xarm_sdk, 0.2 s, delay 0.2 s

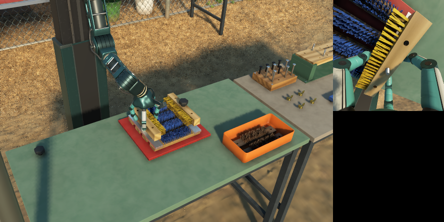R 454 23 90, 0 2 -100, -7 -100 -2, 76, tips 0 -54 152, 37 21 152, -36 21 152. Base. Camera 1438 -613 1044, -63 48 -61, 58 81 4
arm.set_servo_cartesian([454.1, 23.0, 89.6, -178.9, -0.1, -3.9])
arm.set_gripper_position(436)
arm.move_thumb(0.0, -54.1, 152.4)
arm.move_index(36.7, 21.2, 152.0)
arm.move_middle(-36.4, 21.0, 152.1)
base.move(0.0, 0.0, 0.0)

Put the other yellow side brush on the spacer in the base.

arm.set_servo_cartesian([454.0, 24.3, 88.7, -178.8, -0.1, -3.9])
arm.set_gripper_position(532)
arm.move_thumb(0.0, -60.7, 152.4)
arm.move_index(48.0, 27.4, 152.0)
arm.move_middle(-47.9, 27.4, 152.0)
